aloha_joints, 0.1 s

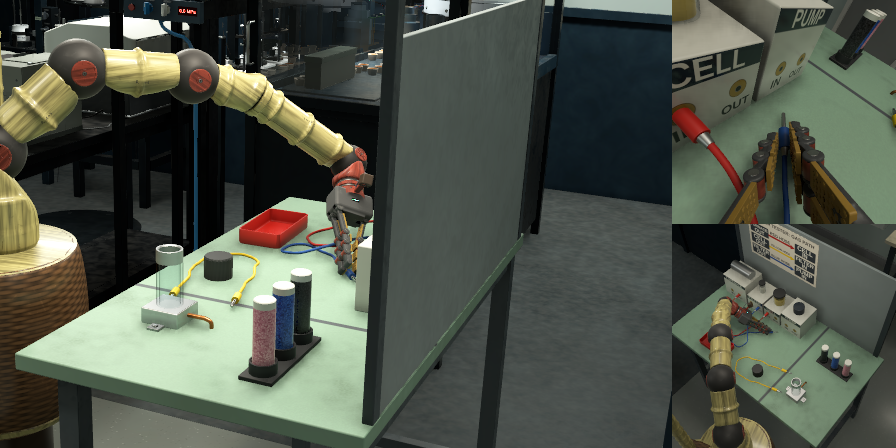R joints -26 48 37 40 -50 87 -74, 725 104 24, 4 -83 -56, -90 -28 35, 13. Torso joints 125. Camera 681 -1843 720, 0 95 -30, 100 1 4
[-0.453, 0.832, 0.641, 0.705, -0.868, 1.514, -1.285, 0.10, 0.125]

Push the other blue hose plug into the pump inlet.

[-0.452, 0.832, 0.643, 0.706, -0.866, 1.508, -1.284, 0.00, 0.124]
